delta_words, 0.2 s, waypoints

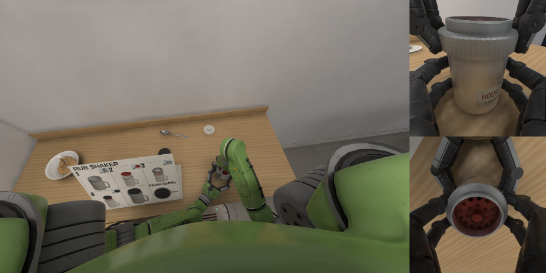R 101 713 212, 0 100 0, -82 0 58, 69, tips 19 -44 146, 18 42 146, -18 42 147, -18 -44 146. L 100 767 207, 60 9 79, 80 0 -61, 68, tips 19 41 146, 18 -43 146, -18 -43 146, -18 41 146. Base. Head -8 60. Camera 817, 0 87 50, 100 0 0

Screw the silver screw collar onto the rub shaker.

R right 0 cw 11 close 15t499536491i501450482m501450482r501550484 L near 1 ccw 1 close 15t500465490i501550482m501549482r501451483 B500501500 E501499
